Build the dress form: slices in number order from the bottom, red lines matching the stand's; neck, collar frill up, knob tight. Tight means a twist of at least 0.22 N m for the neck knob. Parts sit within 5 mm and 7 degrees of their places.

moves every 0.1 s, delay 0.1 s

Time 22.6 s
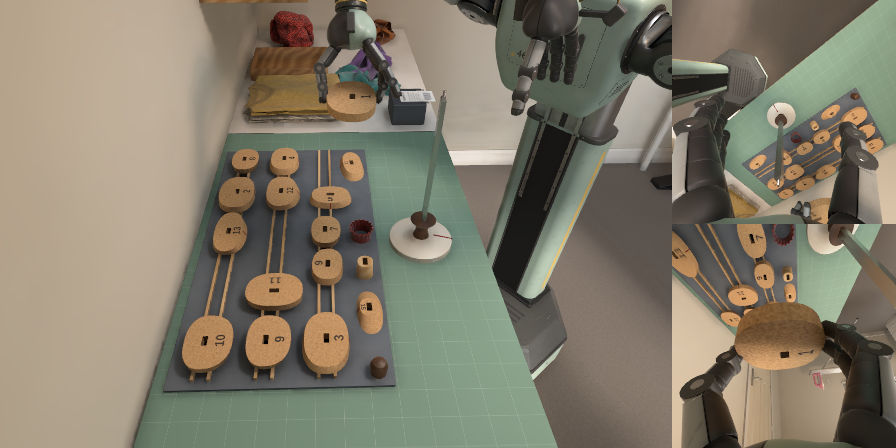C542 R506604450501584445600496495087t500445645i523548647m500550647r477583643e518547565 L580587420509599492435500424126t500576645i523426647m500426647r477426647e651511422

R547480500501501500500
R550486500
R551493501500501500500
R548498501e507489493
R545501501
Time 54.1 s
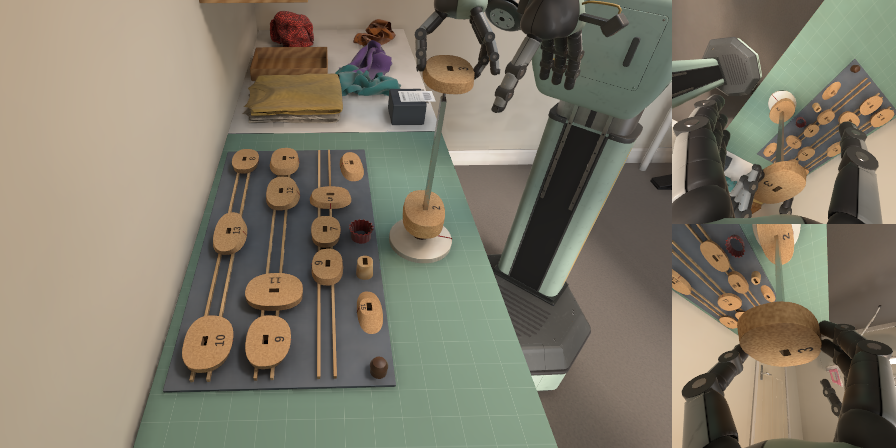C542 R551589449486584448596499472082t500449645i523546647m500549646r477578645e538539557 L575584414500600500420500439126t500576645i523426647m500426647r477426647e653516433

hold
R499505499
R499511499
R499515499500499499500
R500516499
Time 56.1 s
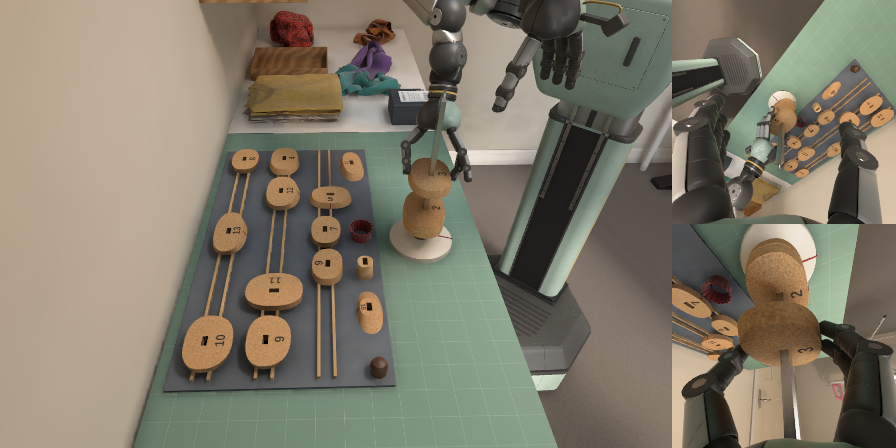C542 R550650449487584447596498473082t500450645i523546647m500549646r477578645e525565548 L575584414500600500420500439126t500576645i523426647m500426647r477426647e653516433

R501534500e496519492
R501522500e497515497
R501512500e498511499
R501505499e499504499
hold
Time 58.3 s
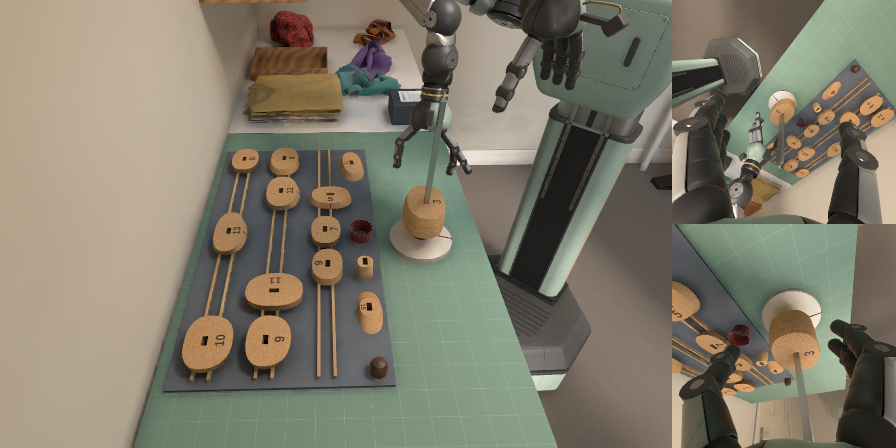C542 R550656466492594468596499473103t500438645i523560647m500559646r477599632e526565556 L575584414500600500420500439126t500576645i523426647m500426647r477426647e653516434

R461489530497501500500r500501499
R458491528496502501500
R457493526496502501500
R457495524497501501500r500502498
R455498523497501501500
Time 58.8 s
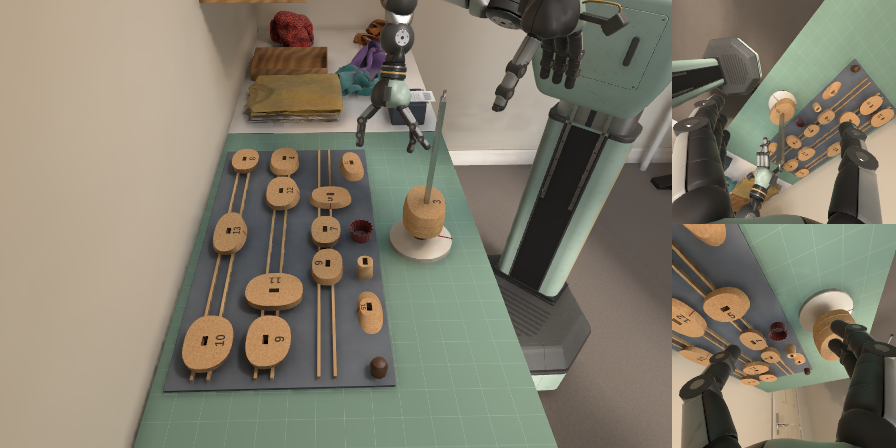C542 R528651482491592461595497470104t500439645i523560647m500560646r477601631e534579585 L575584414500600500420500439126t500576645i523426647m500426647r477426647e653516433

R455503521497502501500
R454508516497502501500
R453514510497501501500
R456521504497501502500
R458526501496502502500
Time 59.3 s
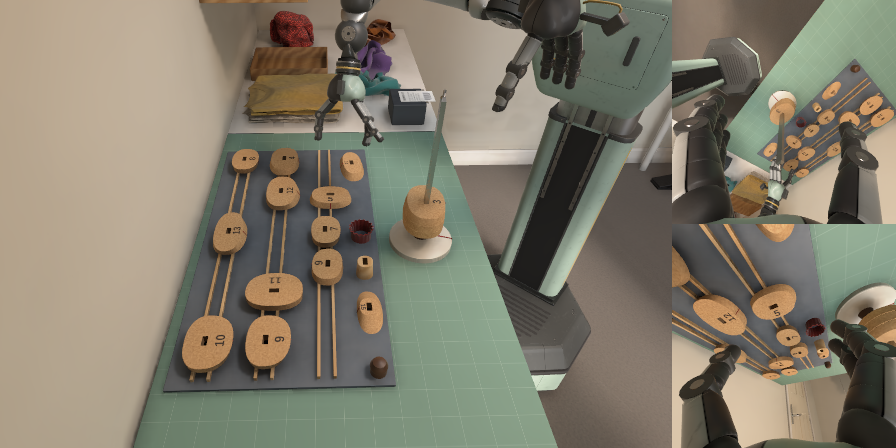C542 R502653493489589456595496468104t500439645i523560647m500560646r477600631e538586593 L575584414500600500420500439126t500576645i523426647m500426647r477426647e653517433

R460529502496502501500
R462529509496502501500
R464528518496502502500
R468524527496502502500
R472521534497501501500
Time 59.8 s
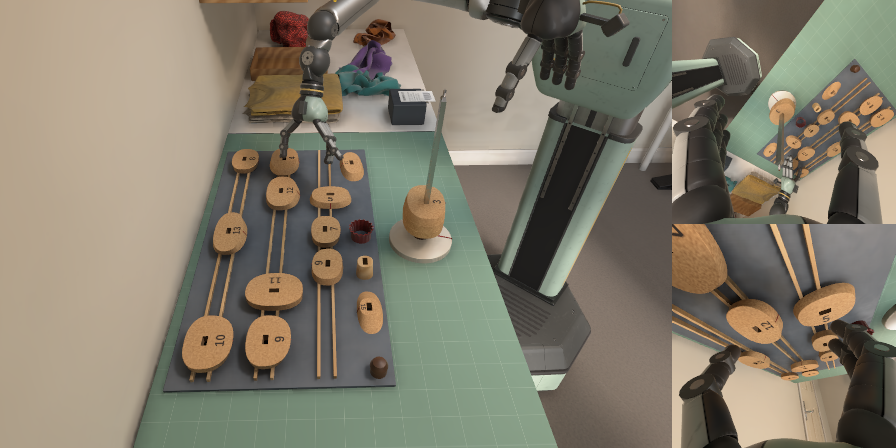C542 R477670499487586450594495466104t500439645i523560647m500560646r477600631e535587589 L575584414500600500420500439126t500576645i523426647m500426647r477426647e653516433

R477518538498501501500
R482513536
R489508528
R494504517
R498501508
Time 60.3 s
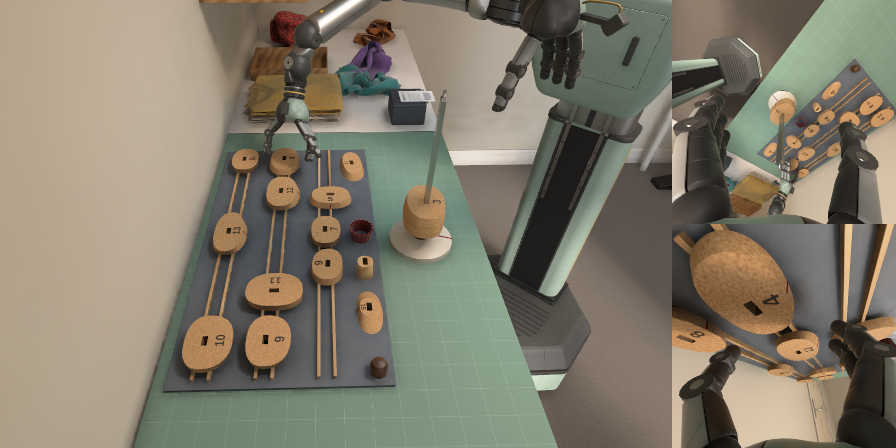C542 R465679517485584448594495465104t500439645i523560647m500560646r477600631e537590592 L575584414500600500420500439126t500576645i523426647m500426647r477426647e653516433

hold
hold
hold
R499501503t500503500i500496500m500496500
R497504508t500504501i500496501m500496501r500502498
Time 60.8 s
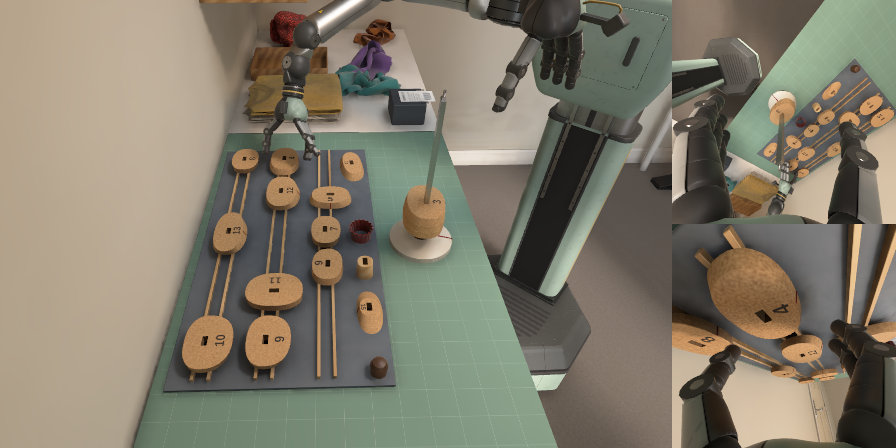C542 R464680519485584448594495465103t500439645i523560647m500560646r477600631e537590592 L575584414500600500420500439126t500576645i523426647m500426647r477426647e653516433

R495508513500501500500t500501500i500499500m500499500
R494510516t500501500i500499500m500499500
R497512514499501500500t500507501i500494501m500494501r500501499
R501512510t500500499i500499500m500499500r500503497
R503510506t500501500i500499500m500499500
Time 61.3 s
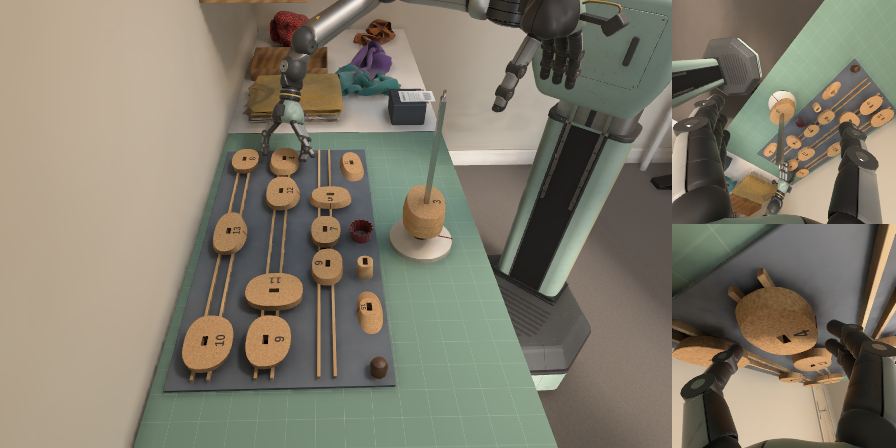C542 R461686526485584448593495464094t500443646i523555647m500555647r477599632e537591591 L575584414500600500420500439126t500576645i523426647m500426647r477426647e653516433

R503507504t500498499i500502499m500502499
R502503502r500503498
hold
Rr500504497
Rr500502498
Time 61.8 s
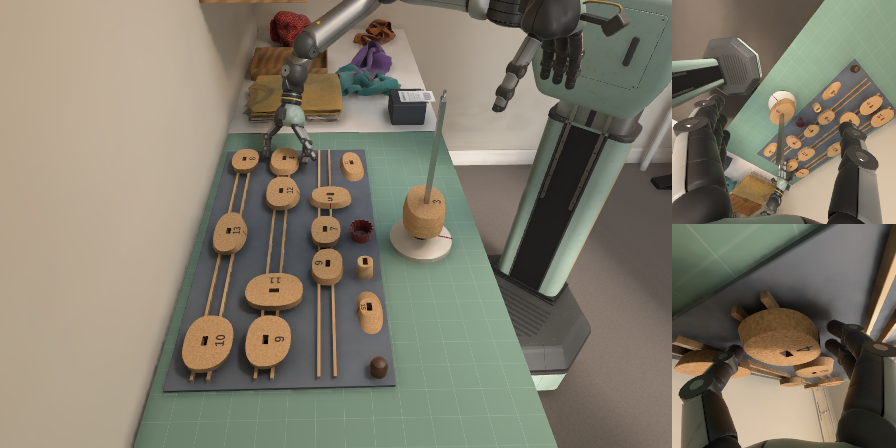C542 R462689528484584448593495464096t500442645i523556646m500556646r477601631e537591591 L575584414500600500420500439126t500576645i523426647m500426647r477426647e653516433

Rt500503500i500498500m500498500
R501500500t500506500i500494500m500494500
Rt500509500i500491500m500491500
R502500500t500511500i500489500m500489500
Ri500489500m500489500
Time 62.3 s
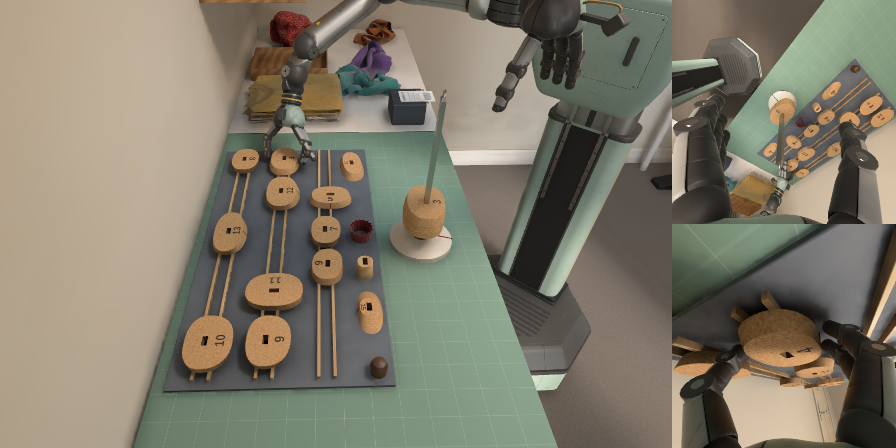C542 R462690528484584447593495464084t500448645i523549646m500550646r477600632e537591591 L575584414500600500420500439126t500576645i523426647m500426647r477426647e653516433

Rt500495500i500495500m500500501
Rt500497500i500499500m500499500
Rt500504500i500496500m500494500r500502499
Rt500513501i500491500m500488500r500498501
Rt500517500i500487499m500485500r500495504
Rr500494505
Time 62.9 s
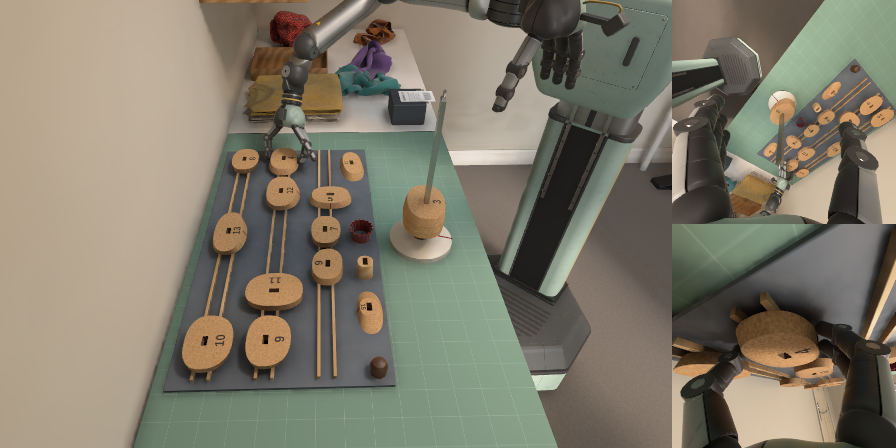C542 R462690528484584447593495464081t500448645i523542646m500547646r477600632e537591591 L575584414500600500420500439126t500576645i523426647m500426647r477426647e653516433

Rt500519499i500485499m500483499r500494505
R501498500r500493505
R501491499r500494504
R501484496r500495503
R504479488r500495503
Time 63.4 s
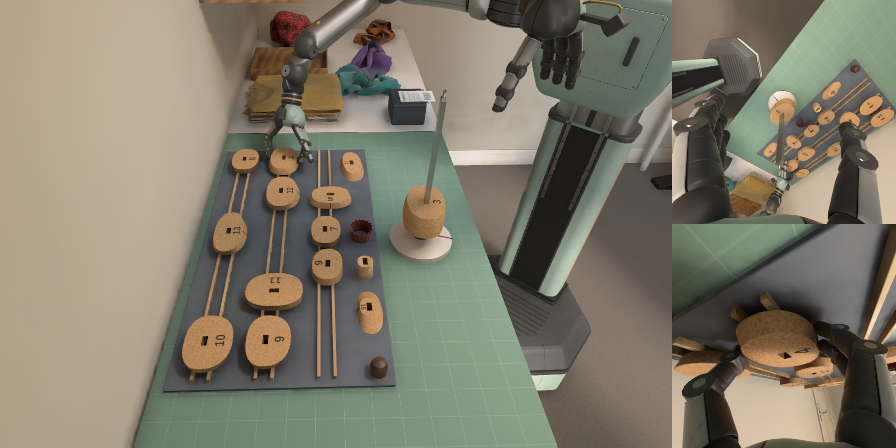C542 R462689528484584448593495464080t500449645i523541647m500546647r477590639e537591592 L575584414500600500420500439126t500576645i523426647m500426647r477426647e653517433

R508479478r500495503
R512480464r500495503
R515483455501500500500
R517480452
R520475453
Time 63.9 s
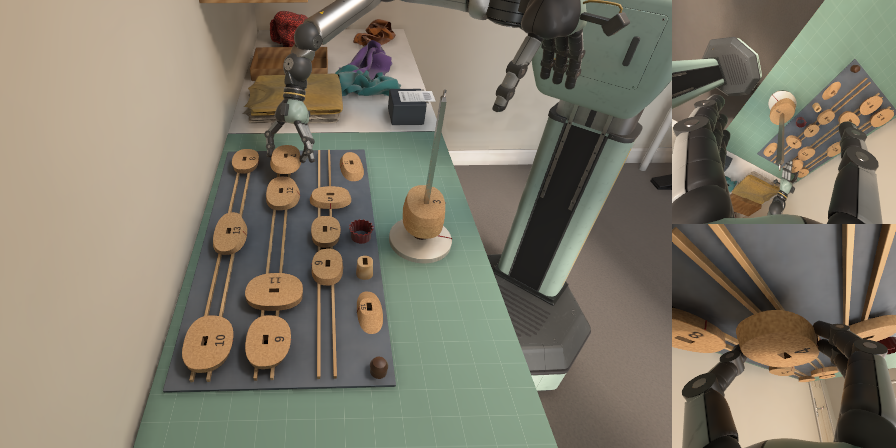C542 R466679513484584448593495464079t500449645i523541647m500546647r477584643e536590590 L575584414500600500420500439126t500576645i523426647m500426647r477426647e653516433

R523469461500501500500
R526462468
R527456476
R527455482500501500500
R527454484
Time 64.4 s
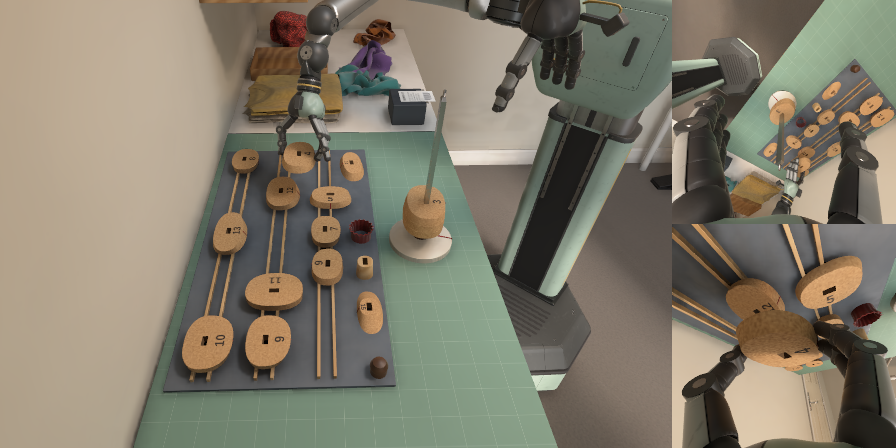C542 R476663493483584448593495463079t500449645i523541647m500546647r477583643e535587588 L575584414500600500420500439126t500576645i523426647m500426647r477426647e653516433

R527453485
R527454485500500499500
R528453485500501499500
R528453485
R528453484
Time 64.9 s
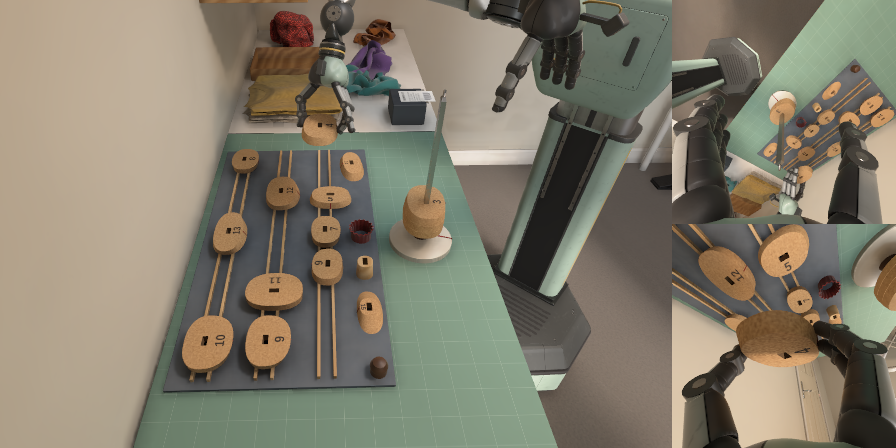C542 R490638484483584448592495461079t500449645i523541647m500546647r477583643e535583588 L575584414500600500420500439126t500576645i523426647m500426647r477426647e653516433

R528454484500501500500
R528453484e494478482
R529455484e496472481
R531457483501500500500e497470481
R535462481e501464481
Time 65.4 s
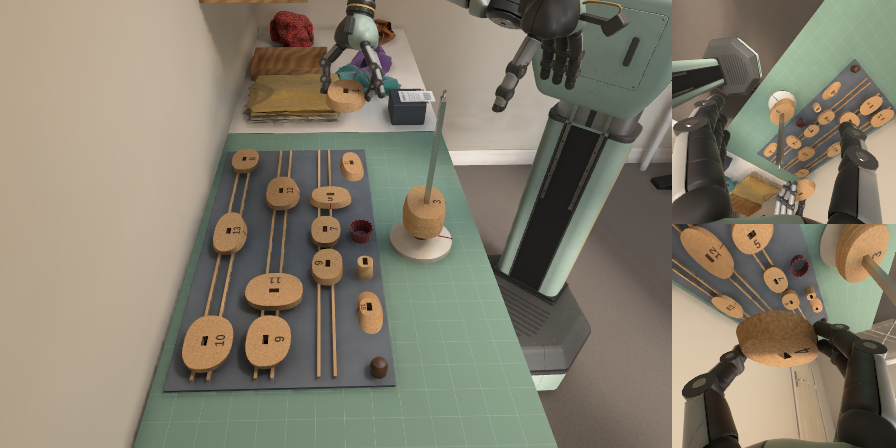C542 R505613475482583448591495459079t500449645i523541647m500546647r477583643e532572580 L575584414500600500420500439126t500576645i523426647m500426647r477426647e653516433

R538468479500501499500e505460482
R541473478e508460482
R544479477500501500500e507465479
R544486476e505472474
R544492475500500500500e505474471
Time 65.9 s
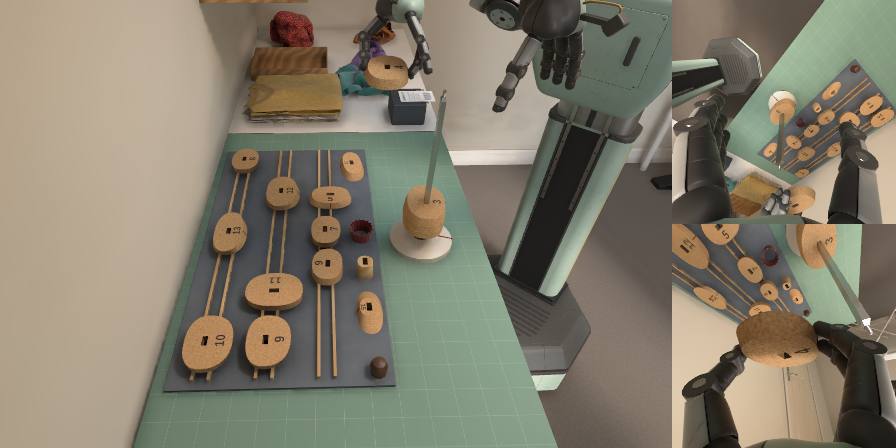C542 R527594462481584449590495458079t500449645i523540647m500546647r477583643e535552570 L575584414500600500420500439126t500576645i523426647m500426647r477426647e653516433

R543497475
R540501478500500500500
R532502484
R521501490
R511500495
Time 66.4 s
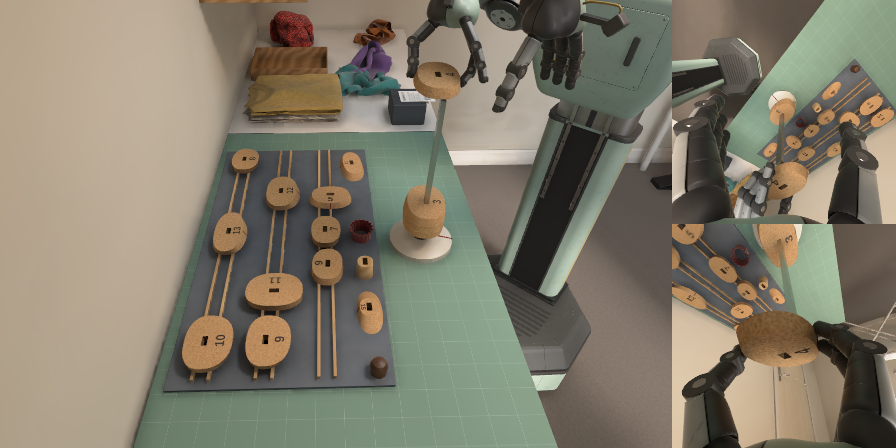C542 R548593450480584449590495457079t500449645i523540647m500546647r477583643e537540555 L575584414500600500420500439126t500576645i523426647m500426647r477426647e653516433

hold
hold
hold
R502504501500501500500
R503509501
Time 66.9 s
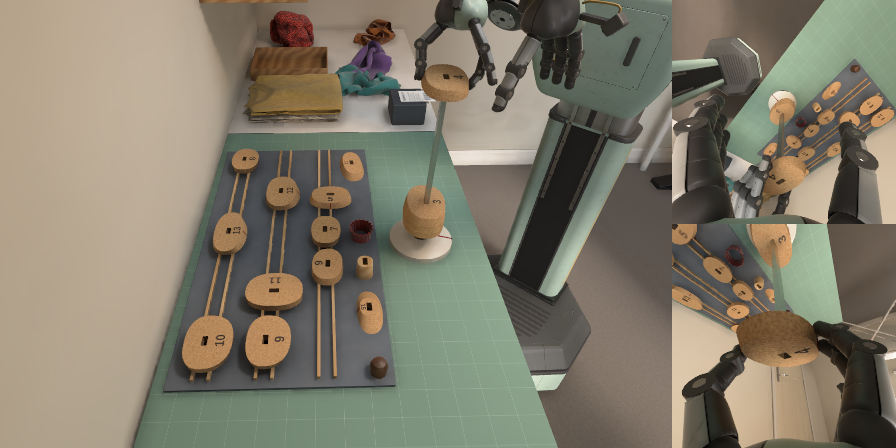C542 R550593448481584449590495457079t500449645i523540647m500546647r477583643e537539553 L575584414500600500420500439126t500576645i523426647m500426647r477426647e653516433

R503512501
R502514500e498503499
R501514500
R502514501
R502520501
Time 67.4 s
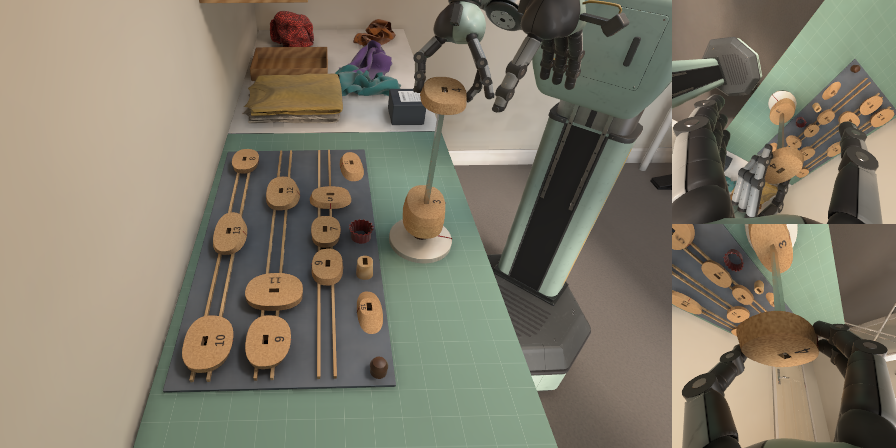C542 R550600448480584449590495457079t500449645i523541647m500546647r477583643e536541553 L575584414500600500420500439126t500576645i523426647m500426647r477426647e653516433

R500529499
R500537499
R501545500e490517491
R502550500e489519489
R502552500e488522487
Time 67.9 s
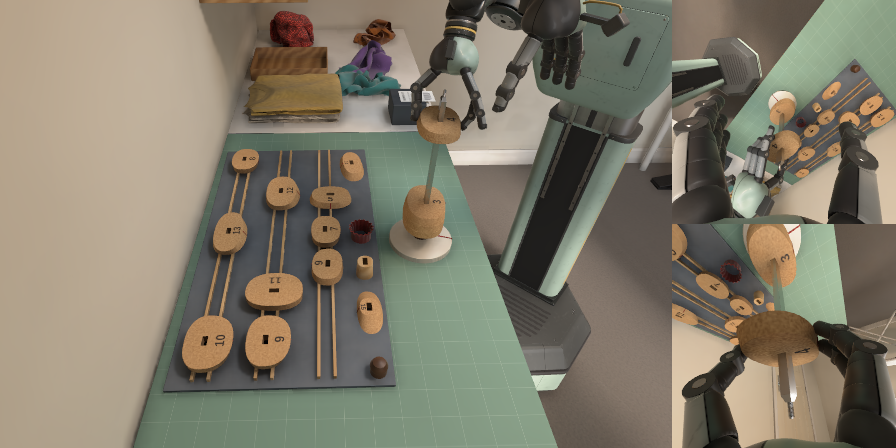C542 R550618449480584449590495456079t500449645i523541647m500546647r477583643e532548550 L575584414500600500420500439126t500576645i523426647m500426647r477426647e653517433

R501552500e489524487
R501552500
R501552500
R501548500
R501540500e493523491
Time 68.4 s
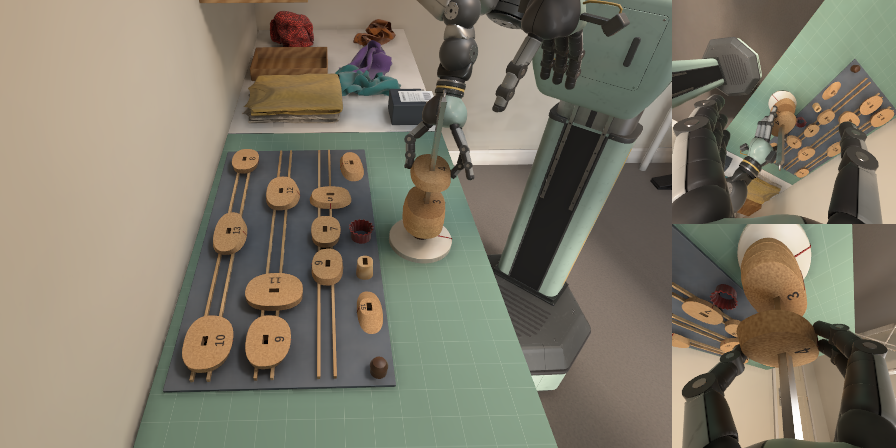C542 R550647449480584449590495456079t500449645i523541647m500546647r477583643e526561543 L575584414500600500420500439126t500576645i523426647m500426647r477426647e653517434

R501531500e496517492
R501520500
R502511500
R501504500
R501501500
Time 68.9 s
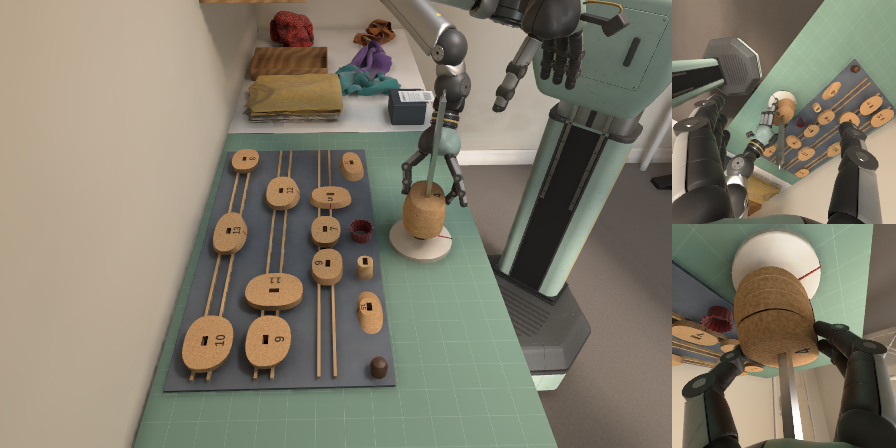C542 R550662449480584449590495456079t500449645i523540647m500546647r477583643e523570539 L575584414500600500420500439126t500576645i523426647m500426647r477426647e653516433

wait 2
Rt500509500i500493499m500492500
R501500500t500501500i500500501m500500501
R501499500t500499500i500501500m500501500
R502498501501500500500
R504492505504500498500t500499500i500500499m500501500
R506486512508500497500t500499500i500501500
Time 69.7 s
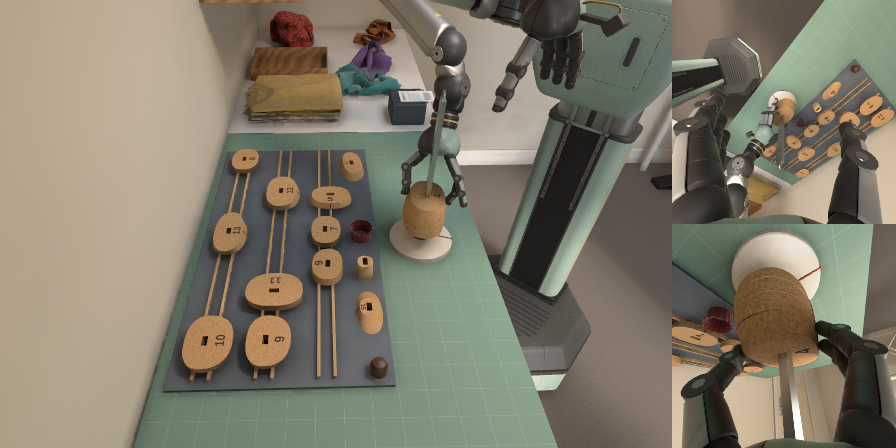C542 R550663449480584449590495456083t500448645i523543647m500548647r477583643e523570540 L575584414500600500420500439126t500576645i523426647m500426647r477426647e653517434

R508482518512500496500t500495500i500505500m500504500r500501499
R510482522514500496500t500493500i500512500m500508500r500510494
R510483524515500495500t500491500i500515500m500510500r500512492
R509487524514500495500r500512492
R503488518509500497500t500497500e504487504
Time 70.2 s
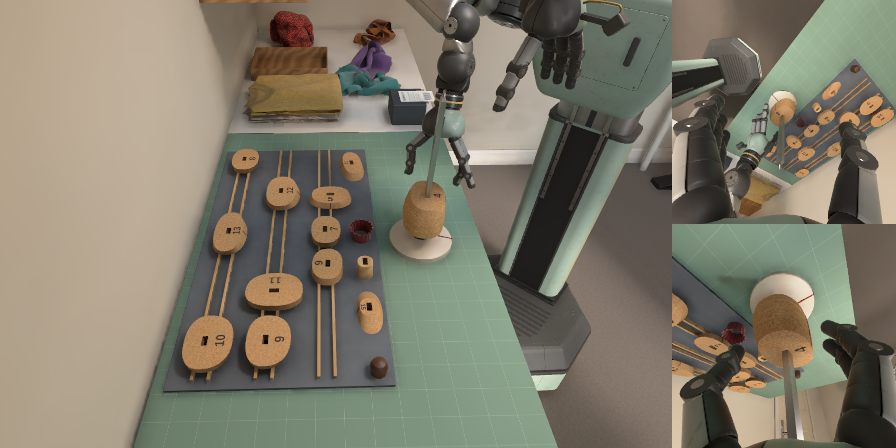C542 R554655459488594468590497456095t500442645i523552647m500555647r477592638e526561540 L575584414500600500420500439126t500576645i523426647m500426647r477426647e653516433

R496487513504501499500r500506495
R487479515501502500500
R480472520499504500500r500504497
R473469524499506501500r500507494
R469472525498509502500
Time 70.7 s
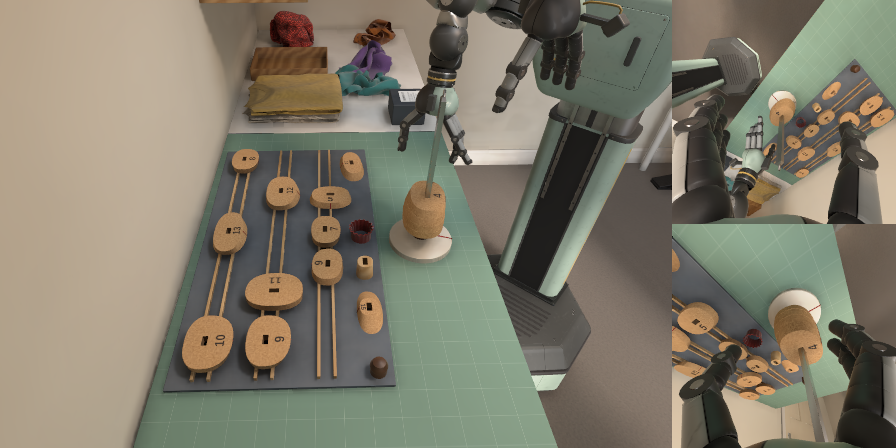C542 R550645469490596475588497452101t500440645i523558647m500559647r477597634e528557552 L575584414500600500420500439126t500576645i523426647m500426647r477426647e653516433

R464479524497512502500r500503497
R460488521497515502500r500501499e506512532
R461500516497517503500
R464510512497517504500
R470517507498517504500
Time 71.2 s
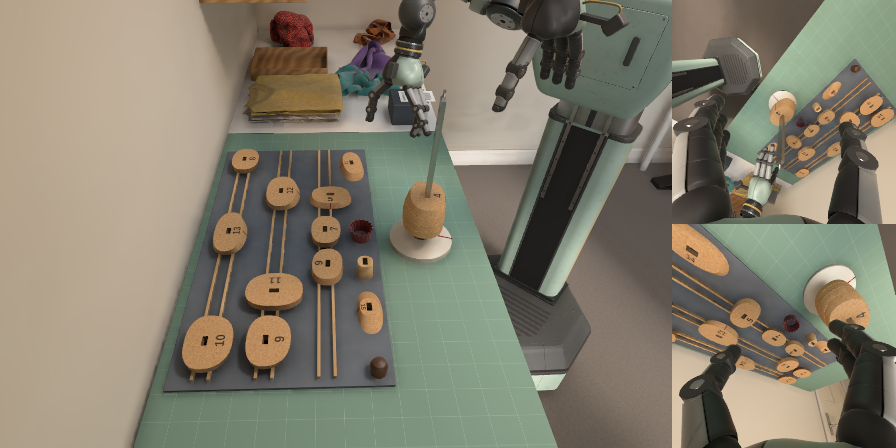C542 R529637481480594473574496433102t500439645i523558647m500559647r477602629e531564572 L575584414500600500420500439126t500576645i523426647m500426647r477426647e653517433

R476521504498517504500
R479523501497517505500
R482523499497517505500
R485522498497517505500
R488521498498517505500e494496477
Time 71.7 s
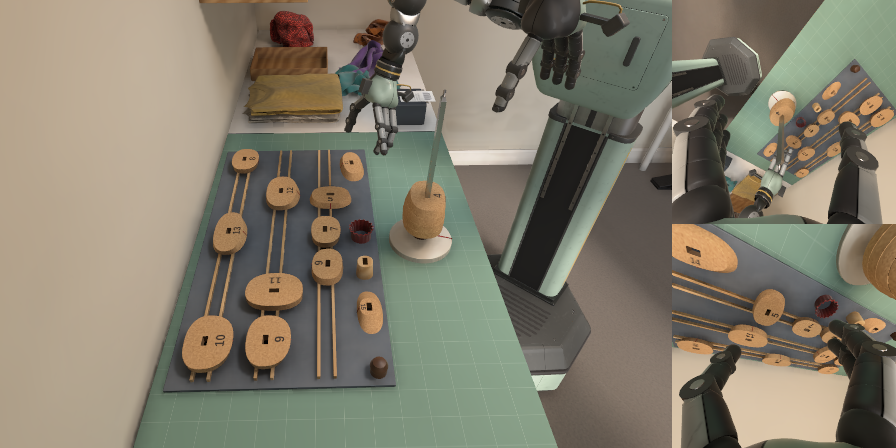C542 R514648484466591478549497413102t500439645i523558647m500559647r477603629e529569570 L575584414500600500420500439126t500576645i523426647m500426647r477426647e653516433

R489520498498517505500
R490520497498517505500
R491520496499517505500
R491519496499517505500
R492518497499516505500
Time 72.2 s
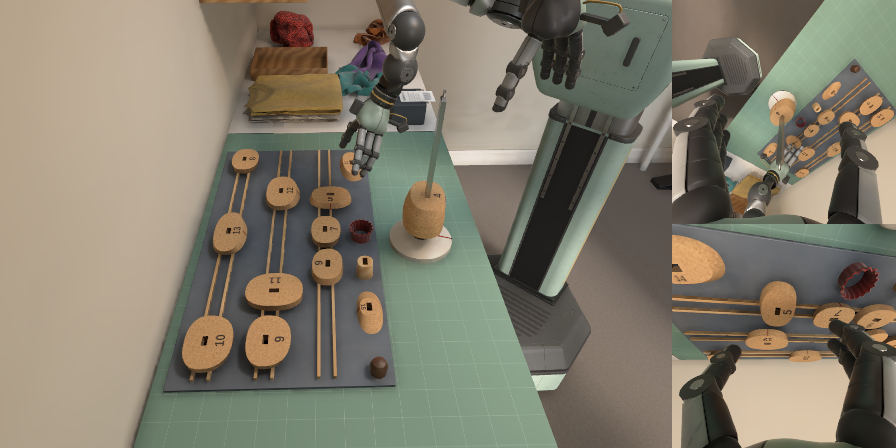C542 R507660483452587488519497402102t500439645i523558647m500559647r477603629e525568555 L575584414500600500420500439126t500576645i523426647m500426647r477426647e653516433

R494516498500514504500
R495513497500509503500
R496510498
R498506500500501501500
hold
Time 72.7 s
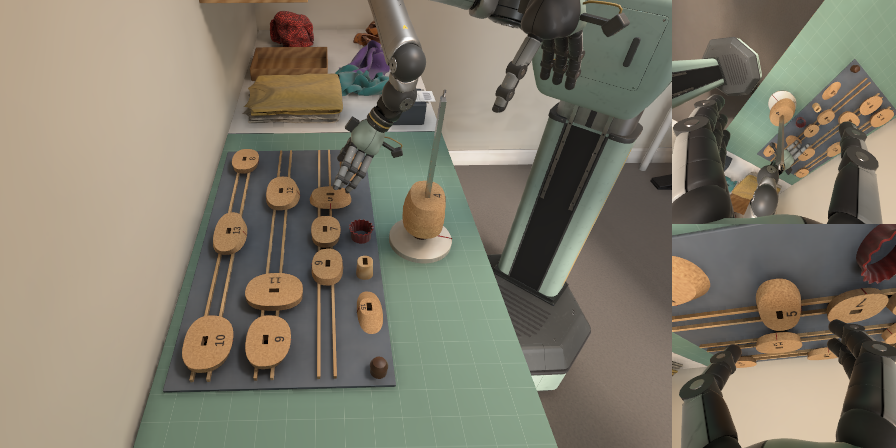C542 R502669481445584498498497400102t500439645i523558647m500559647r477603629e523570542 L575584414500600500420500439126t500576645i523426647m500426647r477426647e653516433

R502499500500500500500
hold
R501499499t500502500i500500499
R500504500t500505500i500496500m500496500
R499510501i500496500m500493500
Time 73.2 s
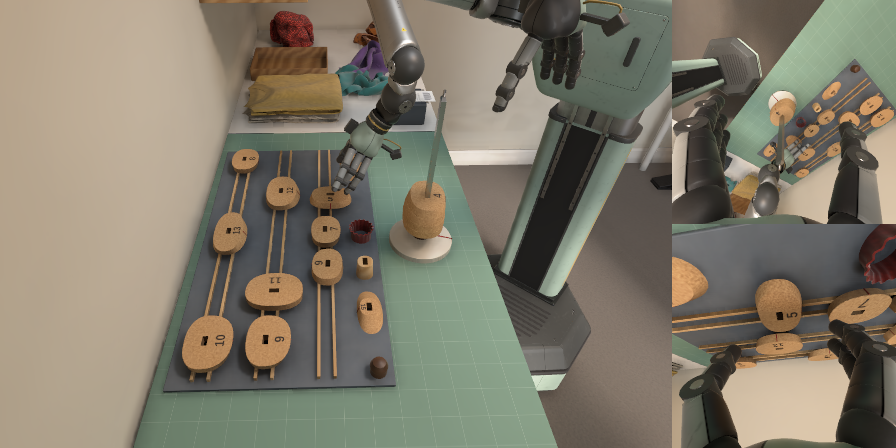C542 R502670481445584499498497400101t500440645i523558647m500559647r477603629e523571541 L575584414500600500420500439126t500576645i523426647m500426647r477426647e653516433

R497520502500499500500t500504500i500495500m500491500e498510498
R495528502i500496500m500496500e498513496
R494529502500499500500t500502500i500495500m500496500e497521499
R494525501t500502500i500496500e497524503
R496518501t500503500e498519503
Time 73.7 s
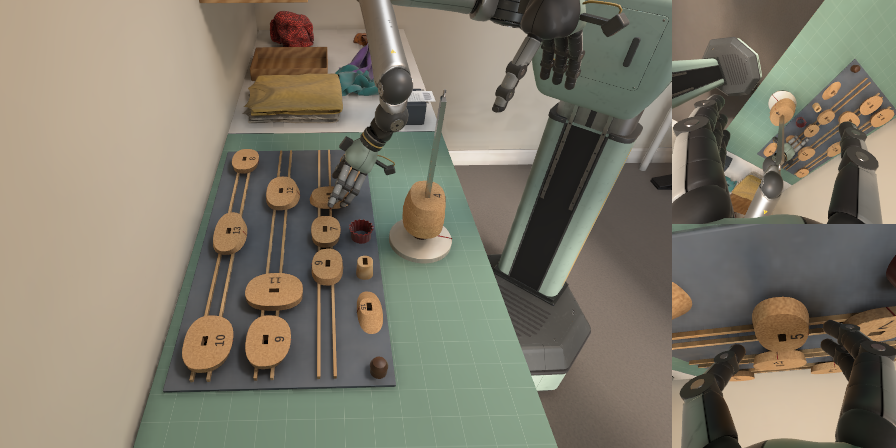C542 R499683482446584498499497400088t500444645i523551647m500550647r477603629e522578540 L575584414500600500420500439126t500576645i523426647m500426647r477426647e653517434

R498511500t500504500e499513502
R499504500t500502500i500498500e500506502
R501500500t500507500i500494500m500494500r500497503e500503501
Rt500502500i500499500m500500499r500499500
Rt500505500i500497500m500497500
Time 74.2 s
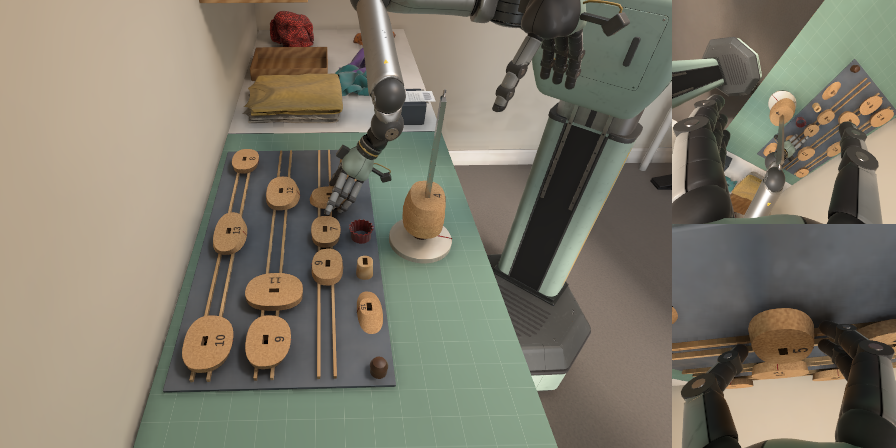C542 R497688482445584498499497400080t500449645i523547647m500547647r477602630e521583541 L575584414500600500420500439126t500576645i523426647m500426647r477426647e653516433

Rt500499500m500499500r500501499
R502500500t500503500i500495500m500495500
R502501500t500506500i500495500m500495500e500506501
Rt500505500i500495500m500495500e500510504
Rt500504500i500496500m500495500
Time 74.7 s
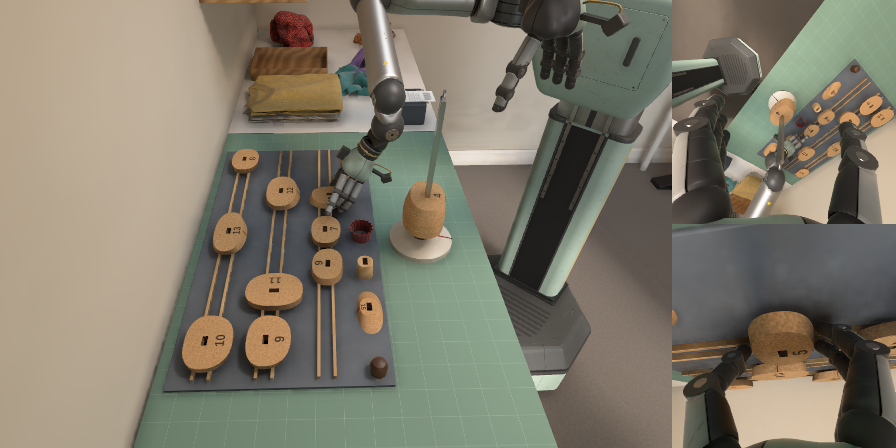C542 R498689482446584498499497400072t500453645i523542647m500543647r477600631e521585542 L575584414500600500420500439126t500576645i523426647m500426647r477426647e653516433

Rt500503500i500497500
Rt500501500m500498500
R501499500t500508499i500493499m500493499r500499500
Rt500515499i500488499m500488499r500496503
Rt500517498i500487498m500487498r500494505
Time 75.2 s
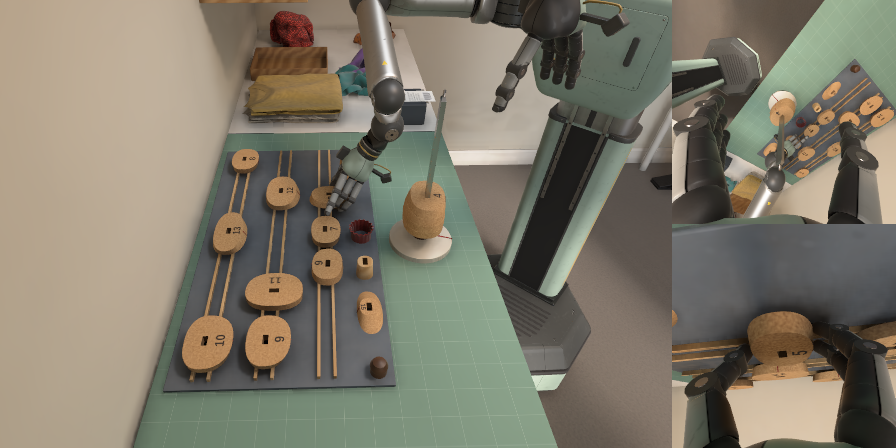C542 R497689482446584498499497400067t500455645i523539646m500540647r477599633e521586543 L575584414500600500420500439126t500576645i523426647m500426647r477426647e653516433

R502498500t500518498i500486498m500486498r500495504
R502492500m500486498r500496503
R501483500
R502469499500498500500r500497502
R505458499500495500500e502478512
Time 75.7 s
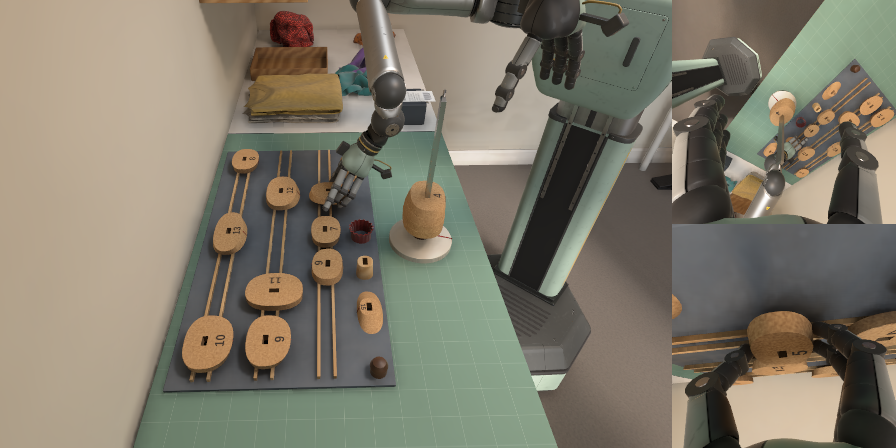C542 R497685482445584498499497400066t500456645i523538646m500539646r477591639e521585544 L575584414500600500420500439126t500576645i523426647m500426647r477426647e653516433

R506453498500490500500e503477518
R508452497500485500500r500499501e505480527
R510454496500482500500
R511454495500482500500
R512453493500482500500
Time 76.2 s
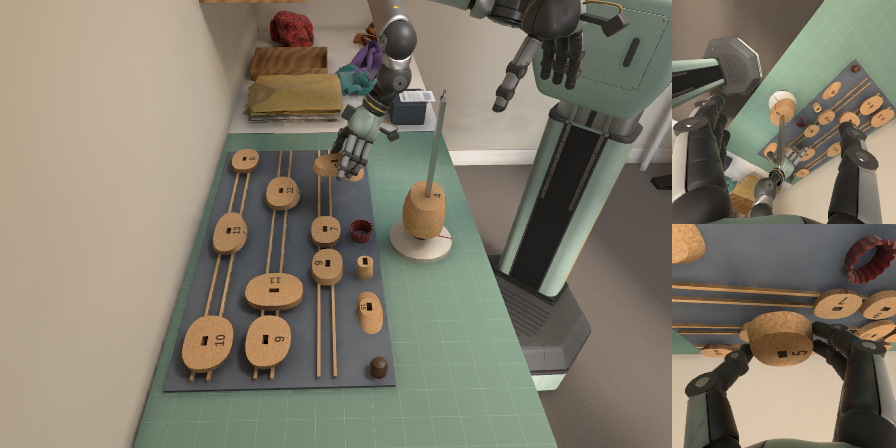C542 R501661480447584486521497402066t500456645i523538646m500539646r477589640e524574557 L575584414500600500420500439126t500576645i523426647m500426647r477426647e653517434

R513453493500482500500
R513453493500482500500
R512454493500482500500e508489518
R512454494500482500500e509485515
R512452493500482500500e508487513
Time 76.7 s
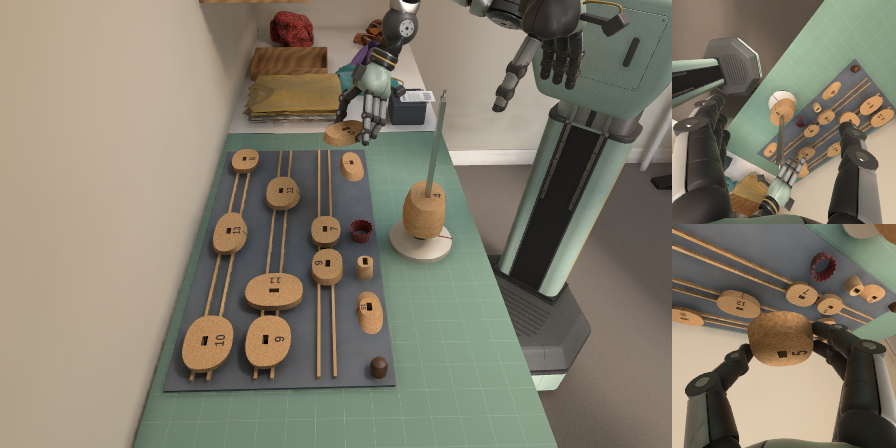C542 R507633476456584467556497417066t500456645i523538646m500539646r477587641e528569570 L575584414500600500420500439126t500576645i523426647m500426647r477426647e653517433

R512454493500482500500e508486510
R513455493500482500500e508485508
R515454491500482500500e508481505
R518457489500482500500e507481500
R523460486500482500500e505482495
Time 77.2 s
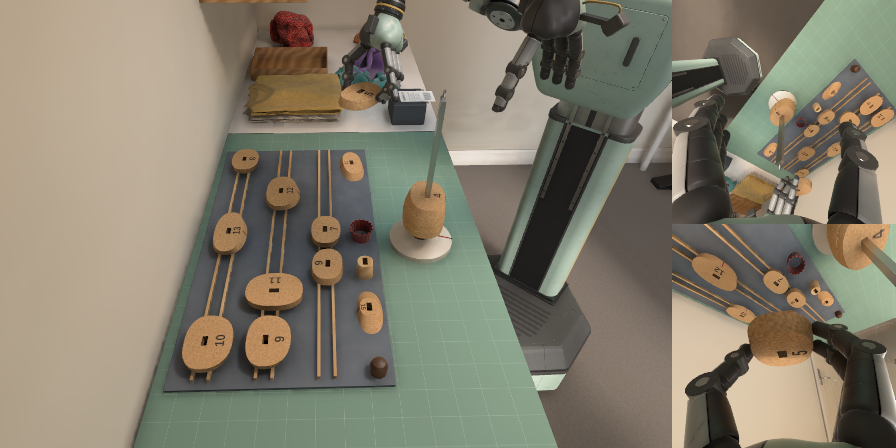C542 R515609471470584455581497441066t500456645i523538646m500539646r477587641e533561575 L575584414500600500420500439126t500576645i523426647m500426647r477426647e653517433

R527465484500482500500
R531471481500482500500
R536477478500481500500
R538485477500482500500
R539492477500483500500e501486483
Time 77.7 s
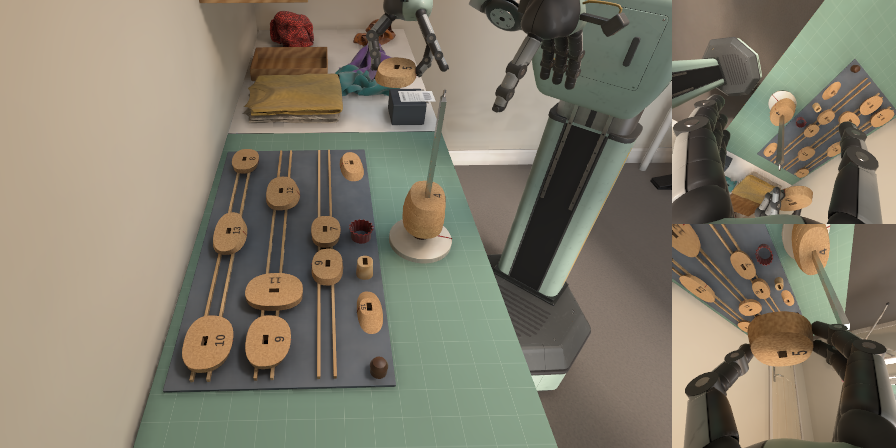C542 R531593460487584447596498472066t500456645i523538646m500539646r477587641e535551570 L575584414500600500420500439126t500576645i523426647m500426647r477426647e653517433

R539497477500484500500e501487482
R537500478500487500500e500490481
R528502484500493499500e499494484
R518501490e499496489
R509500495e500497495
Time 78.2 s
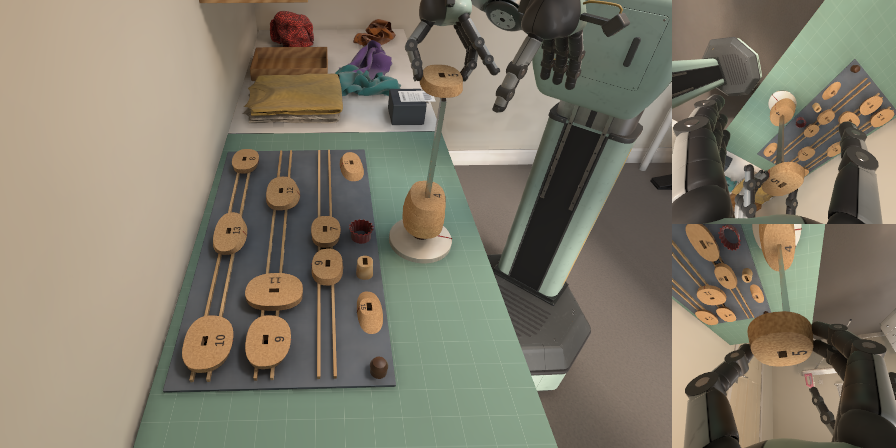C542 R549592449499584446600497494066t500456645i523538646m500539646r477587641e535545561 L575584414500600500420500439126t500576645i523426647m500426647r477426647e653517434

R504500499e500500498
hold
hold
R503501501500502500500
R504504502501503500500
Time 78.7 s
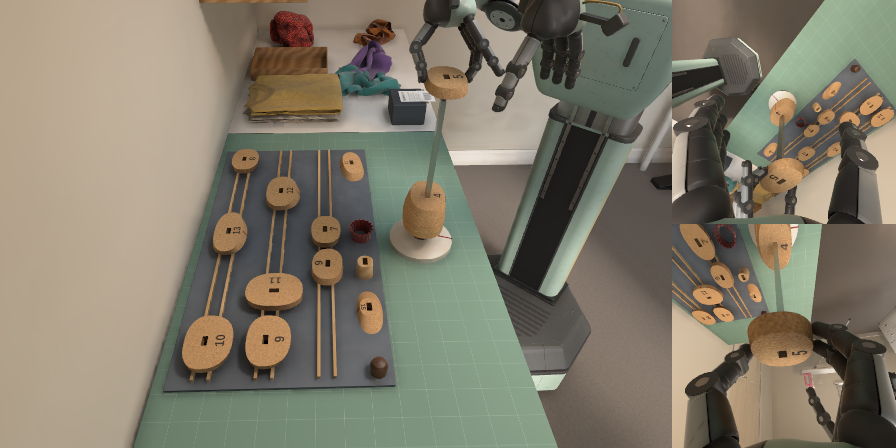C542 R550593448499584446600497493066t500456645i523538646m500539646r477587641e536544560 L575584414500600500420500439126t500576645i523426647m500426647r477426647e653517434

R504508502
R503512501
R501514501500501500500
R501515501
R502516500
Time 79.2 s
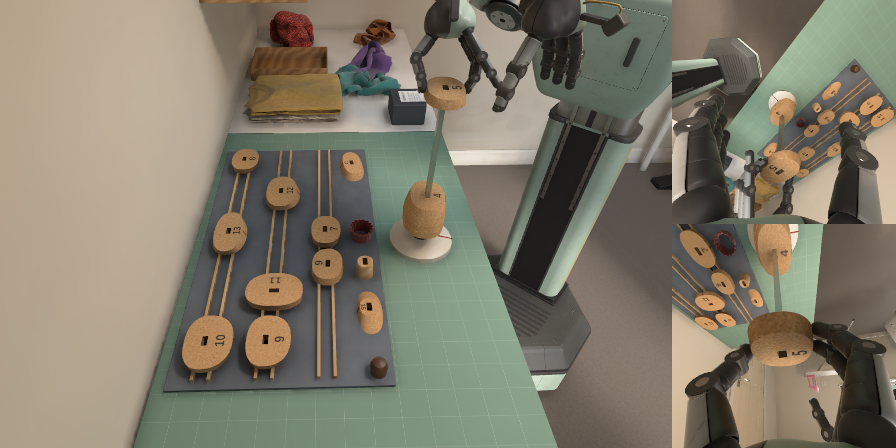C542 R550599449498585447599497490066t500456645i523538646m500539646r477587641e534546559 L575584414500600500420500439126t500576645i523426647m500426647r477426647e653517434

R502519500
R502528500
R502538500e493513497
R502546500e492515496
R502550500e490519494
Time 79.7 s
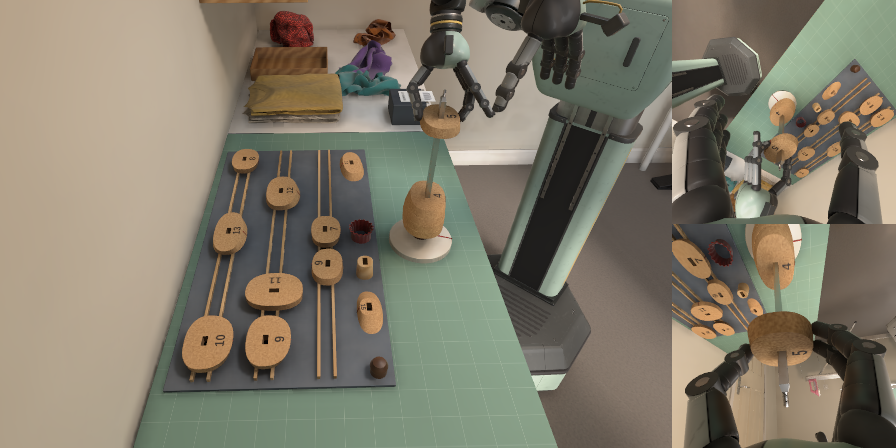C542 R550613449498585447599497490066t500456645i523538646m500539646r477587641e531551559 L575584414500600500420500439126t500576645i523426647m500426647r477426647e653517434

R502553500e490521492
R502551500
R502550500
R502550500
R502541500
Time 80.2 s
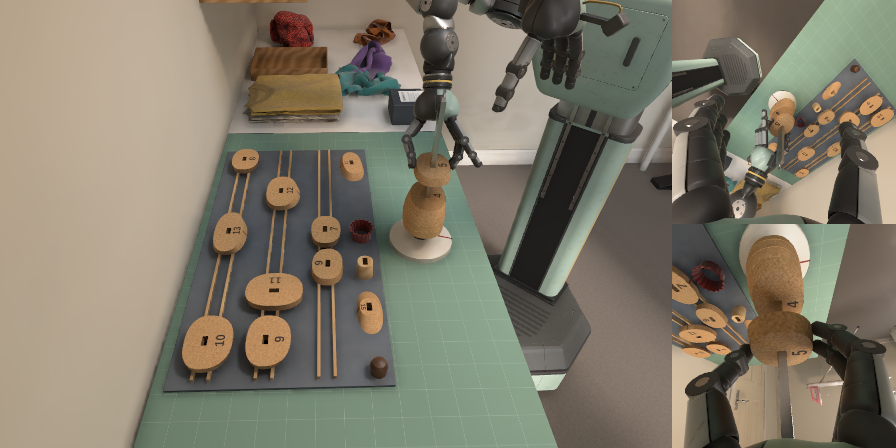C542 R550644449497585447599497490066t500456645i523538646m500539646r477587641e526563555 L575584414500600500420500439126t500576645i523426647m500426647r477426647e653516433

R502531500
R501520500e498507495
R502512500e499503496
R502504500
hold
